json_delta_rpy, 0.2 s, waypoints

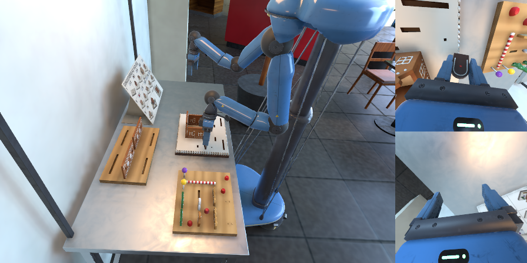R 584 -255 184, 0 0 -100, 0 100 0, 94. L 277 290 101, -7 28 -96, -19 94 29, 39. Base. Camera 58 1104 872, 24 -72 -65, -93 -37 7

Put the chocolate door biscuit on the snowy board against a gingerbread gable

{"right": {"position": {"x": 0.2, "y": 0.3, "z": 0.9}}, "left": {"position": {"x": -16.0, "y": -89.6, "z": 7.2}, "rotation": {"roll": -6.4, "pitch": -11.3, "yaw": 2.1}, "grip": 0.00}, "base": {"forward": 0.1, "left": 0.0, "turn_left": 0.0}}
